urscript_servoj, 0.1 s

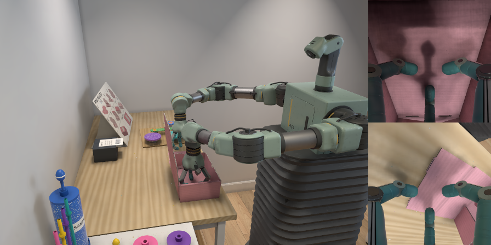R joints 79 51 -80 87 -118 101 92, 535 -298 30, -1 21 -98, -2 98 21, 44, tips 0 -29 133, 26 15 133, -26 15 133. L joints 88 5 -101 75 -118 94 72, 532 -26 2, 0 0 -100, 86 51 0, 43, tips 0 30 132, 25 -15 132, -25 -14 132. Torso joints 306. Base. Camera 726 923 677, -15 -91 -38, -99 17 -1
servoj([1.3723, 0.8905, -1.4002, 1.5165, -2.0680, 1.7626, 1.6061]) # right
rq_move(176) # right
set_thumb([0.000, -0.029, 0.133]) # right
set_index([0.026, 0.015, 0.133]) # right
set_middle([-0.026, 0.015, 0.133]) # right
servoj([1.5398, 0.0937, -1.7609, 1.3135, -2.0512, 1.6444, 1.2599]) # left
rq_move(178) # left
set_thumb([0.000, 0.030, 0.132]) # left
set_index([0.025, -0.015, 0.132]) # left
set_middle([-0.025, -0.014, 0.132]) # left
set_torso([0.306])
set_base([0.000, 0.000, 0.0000])

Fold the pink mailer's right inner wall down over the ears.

servoj([1.3722, 0.8883, -1.4009, 1.5117, -2.0675, 1.7629, 1.6034]) # right
set_thumb([0.000, -0.030, 0.132]) # right
set_middle([-0.026, 0.016, 0.134]) # right
servoj([1.5332, 0.0923, -1.7635, 1.3090, -2.0523, 1.6412, 1.2607]) # left
rq_move(186) # left
set_thumb([0.000, 0.029, 0.132]) # left
set_index([0.021, -0.012, 0.131]) # left
set_middle([-0.021, -0.012, 0.131]) # left
set_base([0.000, 0.000, -0.0004])
